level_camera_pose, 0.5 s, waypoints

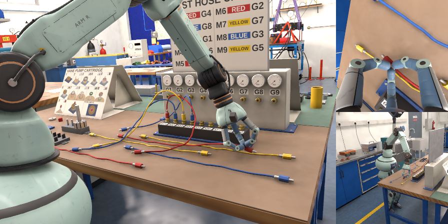R 212 345 795, 34 91 -22, -76 41 50, 7, tips 0 -13 129, 10 4 132, -10 4 132. Base. Camera 1179, -2 25 97, 100 9 0
R553586449534591478424541550007t500500500i500500500m500500500 B500500500

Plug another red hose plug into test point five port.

R553582449534591477424541550000t500502500i491496494m510496494
